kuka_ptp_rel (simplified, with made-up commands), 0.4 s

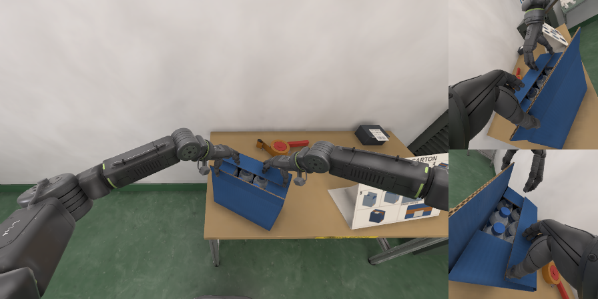R joints 73 55 -98 102 74 -35 4, 511 -172 244, -2 1 -100, 68 74 -1, 70, tips 12 -2 105, 18 81 105, 4 81 105, -11 81 102, -23 81 89. L joints 57 33 -70 99 65 -49 5, 516 -1 289, 0 -17 -99, -55 82 -14, 70, tips 12 2 105, 17 -81 106, 3 -81 105, -10 -81 102, -23 -81 89. Torso joints 864. Base. Head 1 47. Camera 134 1 794, 68 2 -73, 2 -100 0

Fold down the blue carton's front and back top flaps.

R: PTP_REL {A1 -0.01, A2 -0.12, A3 0.00, A4 -0.27, A5 0.27, A6 0.02, A7 -0.27}
R: GRIP(69.8)
L: PTP_REL {A1 3.32, A2 -8.32, A3 -0.95, A4 -13.77, A5 4.22, A6 -2.47, A7 -5.97}
L: GRIP(61.0)
